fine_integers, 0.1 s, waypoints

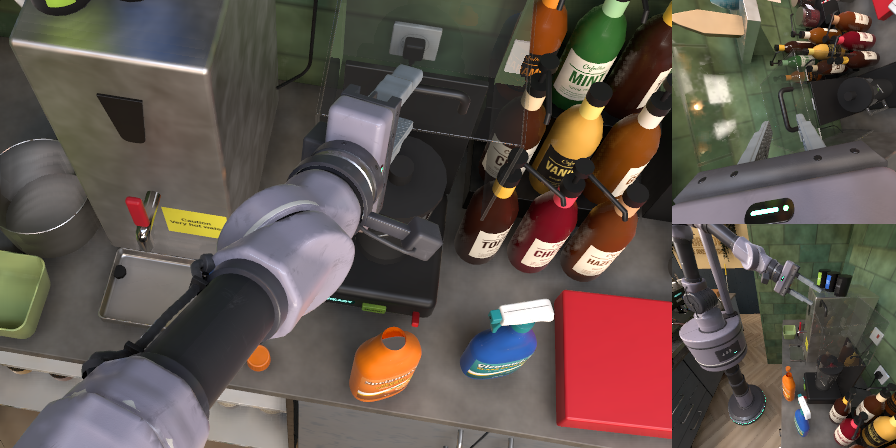R 536 266 666, 79 41 -45, -33 -32 -89, 43. Camera 207 -32 1303, 29 33 -90, 81 -59 4
53608,26638,66558,-18856,9747,-7526,4301

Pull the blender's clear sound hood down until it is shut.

55577,28000,65318,-18780,9773,-7683,3163
